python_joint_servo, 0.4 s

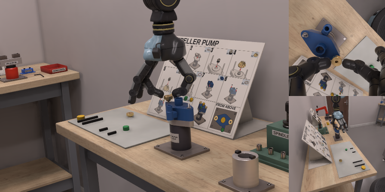R joints 69 67 57 91 117 -60 44, 671 -409 1002, 0 0 -100, -80 60 0, 24, tips 0 -25 160, 30 97 175, 0 22 162, -30 98 174. Torso joints 681. Base. Camera 226 -1651 1334, 28 93 -24, 95 -31 -8
arm.servo_j([1.201, 1.164, 0.992, 1.584, 2.037, -1.041, 0.775])
arm.gripper.move(0.024)
arm.move_thumb(0.000, -0.025, 0.160)
arm.move_index(0.030, 0.097, 0.175)
arm.move_middle(0.000, 0.022, 0.162)
arm.move_ring(-0.030, 0.098, 0.174)
torso.move(0.681)
base.move(0.000, 0.000, 0.000)

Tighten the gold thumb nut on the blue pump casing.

arm.servo_j([1.206, 1.172, 1.003, 1.584, 2.026, -1.049, 0.693])
arm.gripper.move(0.025)
arm.move_thumb(0.000, -0.025, 0.158)
arm.move_index(0.030, 0.123, 0.158)
arm.move_middle(0.000, 0.023, 0.160)
arm.move_ring(-0.030, 0.120, 0.161)
